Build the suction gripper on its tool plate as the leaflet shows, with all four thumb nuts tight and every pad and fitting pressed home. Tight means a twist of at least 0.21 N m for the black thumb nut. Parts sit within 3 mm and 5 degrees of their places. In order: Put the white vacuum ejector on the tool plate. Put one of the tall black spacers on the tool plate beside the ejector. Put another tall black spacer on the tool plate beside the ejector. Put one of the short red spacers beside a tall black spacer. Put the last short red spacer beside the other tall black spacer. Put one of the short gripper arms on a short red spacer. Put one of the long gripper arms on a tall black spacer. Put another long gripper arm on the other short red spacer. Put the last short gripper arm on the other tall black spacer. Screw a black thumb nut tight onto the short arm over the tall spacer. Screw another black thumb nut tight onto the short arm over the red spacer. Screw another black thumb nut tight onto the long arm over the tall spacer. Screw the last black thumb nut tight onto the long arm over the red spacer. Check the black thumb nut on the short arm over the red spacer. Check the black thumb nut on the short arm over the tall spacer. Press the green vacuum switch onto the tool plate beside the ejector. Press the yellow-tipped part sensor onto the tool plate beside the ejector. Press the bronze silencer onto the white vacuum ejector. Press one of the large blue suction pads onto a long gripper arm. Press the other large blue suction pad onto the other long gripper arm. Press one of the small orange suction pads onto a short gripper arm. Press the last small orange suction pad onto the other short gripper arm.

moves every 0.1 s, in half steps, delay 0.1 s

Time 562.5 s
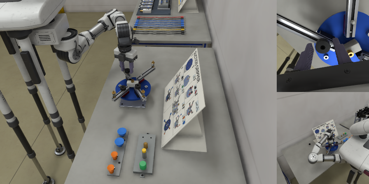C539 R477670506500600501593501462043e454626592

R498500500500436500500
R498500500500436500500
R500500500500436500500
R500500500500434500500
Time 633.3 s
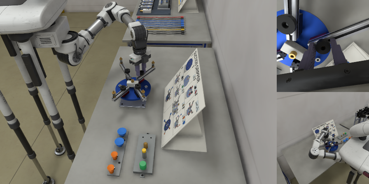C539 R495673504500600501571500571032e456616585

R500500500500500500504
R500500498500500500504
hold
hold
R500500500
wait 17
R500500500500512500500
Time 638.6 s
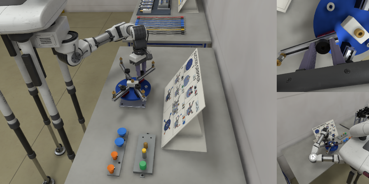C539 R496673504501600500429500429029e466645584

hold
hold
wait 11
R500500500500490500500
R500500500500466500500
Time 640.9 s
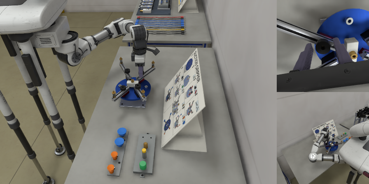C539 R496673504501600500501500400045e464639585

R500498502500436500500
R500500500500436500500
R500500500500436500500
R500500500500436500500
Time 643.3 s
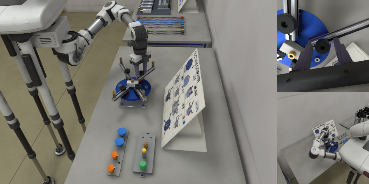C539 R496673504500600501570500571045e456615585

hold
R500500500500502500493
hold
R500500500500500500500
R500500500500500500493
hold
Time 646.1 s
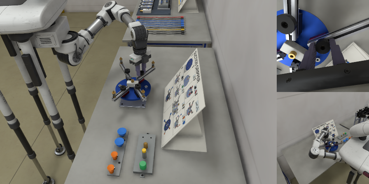C539 R496673504500600501571500571029e456615585

R500500500500542500500
R500500500500570500500
R500500500500582500500
R500500500500584500500
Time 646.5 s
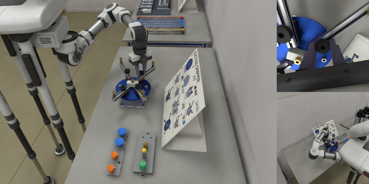C539 R496673504500600501593500536029e458620586

R500500500500584500500
R500500500500584500500
R500500500500582500500
R500500500500582500500
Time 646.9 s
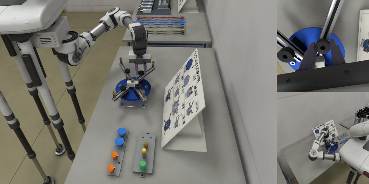C539 R496673504501600501597500477029e460626586

R500500500500584500500
R500500500500584500500
R500500500500584500500
R500500500500584500500
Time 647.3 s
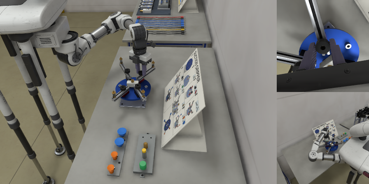C539 R496673504501600500573500432029e461631586

R500500500500584500500
R500500500500582500500
R500500500500582500500
R500500500500584500500
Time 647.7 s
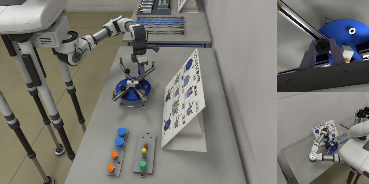C539 R496673504501600500515500401029e464638586

R500500500502584500500
R500500500502584500500
R500500500500584500500
R500500500500584500500
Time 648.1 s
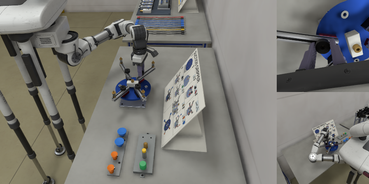C539 R496673504501600499456500410029e465643585

R500500500500570500500
R500500500500540500500
hold
R500500502500502500500
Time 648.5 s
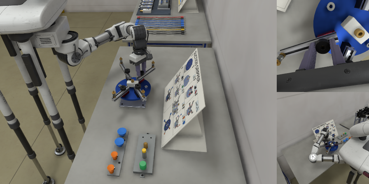C539 R496673504501600499429500429029e466645584

hold
hold
R500500500500500500516
hold
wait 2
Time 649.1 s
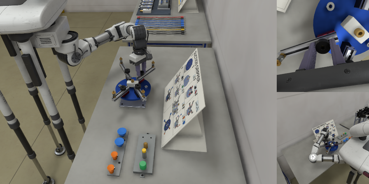C539 R496673504501600499429500429029e466645584

hold
hold
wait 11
R500500500500490500500
R500500500500466500500
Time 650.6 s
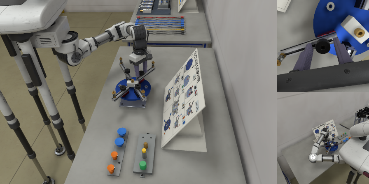C539 R496673504501600499429500429045e466645584

R500500500500446500500
R500500500500436500500
R500500500500436500500
R500500500500436500500
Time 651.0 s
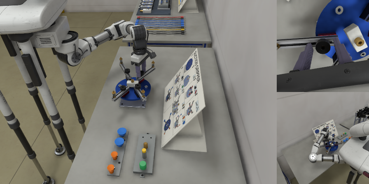C539 R496673504501600500461500408045e465641585

R500500500500436500500
R500500500500436500500
R500500500500436500500
R500500500500434500500
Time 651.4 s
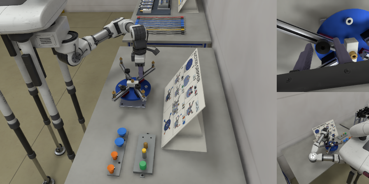C539 R496673504501600500506500400045e464638585

R500500500500434500500
R498500500500436500500
R498498500500436500500
R500498500498436499500
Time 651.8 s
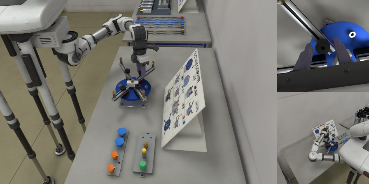C539 R496673504501600501550500414045e462633586

R502500500500436498500
R500500500500436500500
R500500500500434500500
R500500502500434500500
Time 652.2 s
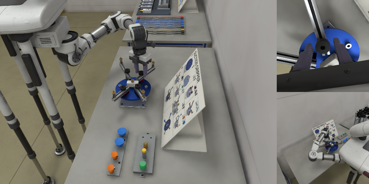C539 R496673504501600501580500440045e461630586

R500500502498436500500
R500500502498436500500
R500500500500436500500
R500500498500436500500
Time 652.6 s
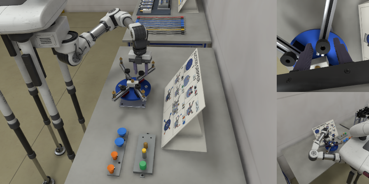C539 R496673504501600501599500483045e459625586

R500500498500436500500
R500500500500436500500
R500500500500436500500
R500500500500434500500
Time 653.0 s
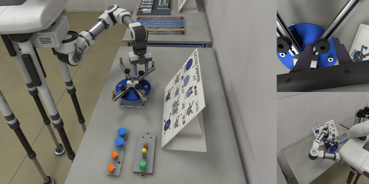C539 R496673504500600501596500529045e458620586

R500500500500434500500
R500500500500446500500
R498500500500470500500
hold
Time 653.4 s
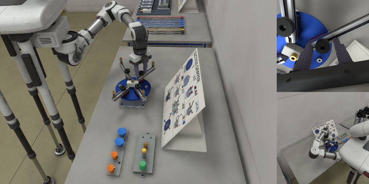C539 R496673504499600501574500567045e456615585

hold
hold
R502500500
hold
hold
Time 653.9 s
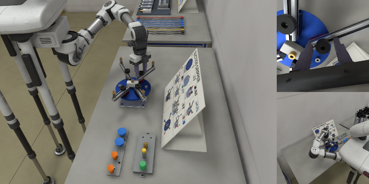C539 R496673504499600501571500570045e456614585

hold
R500500500500500500493
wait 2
R500500500500500500493
R500500500500500500493
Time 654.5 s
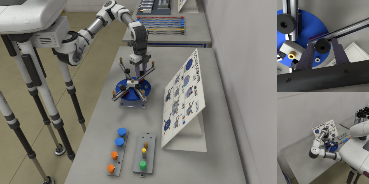C539 R496673504499600501571500570035e456614585

R500500500500500500493
R500500500500500500493
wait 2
R500500502500500500493
R500500502500500500504
hold
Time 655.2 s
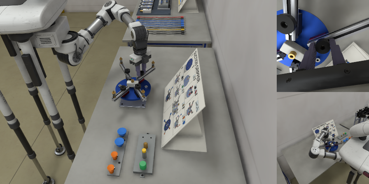C539 R496673504499600501571500570029e456614585

R500500500
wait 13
R500500500500512500500
R500500500500542500500
R500500500500570500500
R500500500500582500500
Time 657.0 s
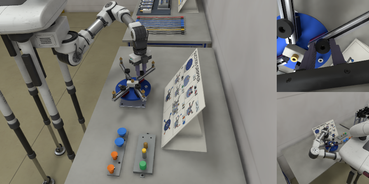C539 R496673504500600501583500556029e456616585

R500500500500584500500
R500500500500584500500
R500500500500584500500
R500500500500582500500
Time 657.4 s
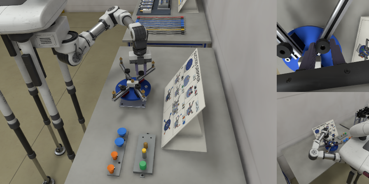C539 R496673504500600501600500499029e459622586

R500500500500582500500
R500500500500584500500
R500500500500584500500
R500500500500584500500
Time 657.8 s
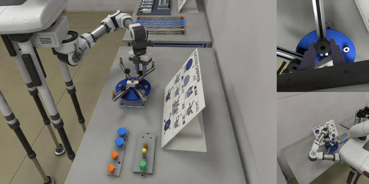C539 R496673504501600501582500443029e461629586

R500500500500584500500
R500500500500584500500
R500500500500582500500
R500500500500582500500
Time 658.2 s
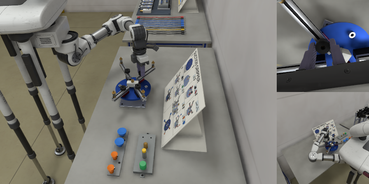C539 R496673504501600500535500407029e463635586

R500500500500584500500
R500500500500584500500
R500500500500584500500
R500500500500584500500
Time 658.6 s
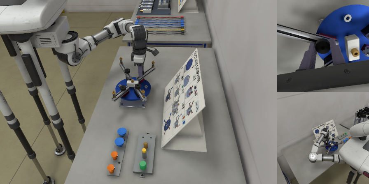C539 R496673504501600499477500403029e464640585

R500500500500584500500
R500500500500570500500
R500500500500540500500
hold
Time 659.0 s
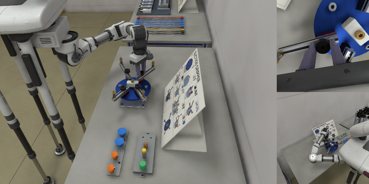C539 R496673504501600499430500429029e466645584

hold
R500500500500500500516
hold
hold
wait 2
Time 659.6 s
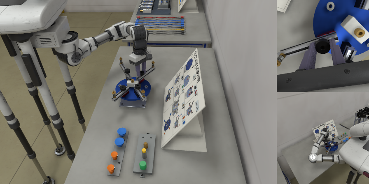C539 R496673504501600499429500429033e466645584

hold
hold
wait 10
R500500500500490500500
R500500500500466500500
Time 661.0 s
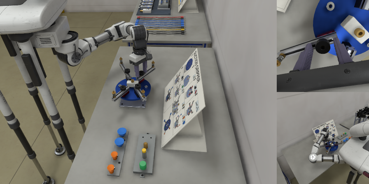C539 R496673504501600499431500428045e465644584

R500500500500446500500
R500500500500436500500
R500500500500436500500
R500500500500436500500
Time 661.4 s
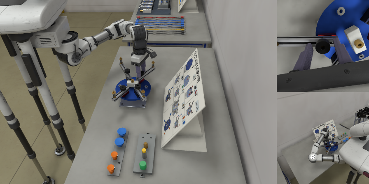C539 R496673504501600499461500408045e465642585

R500500500500436500500
R500500500500436500500
R500500500500436500500
R500500500500434500500
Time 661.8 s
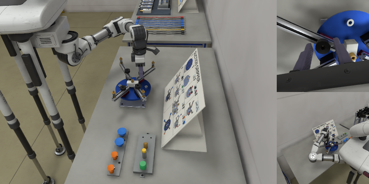C539 R496673504501600500506500400045e464638586

R500500500500434500500
R500500502500436500500
R500498500498436500500
R500500500498436500500
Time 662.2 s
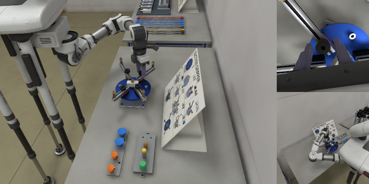C539 R496673504501600501550500414045e462634586

R500500500500436500500
R500500500500436500500
R500500500500434500500
R500500500500434500500
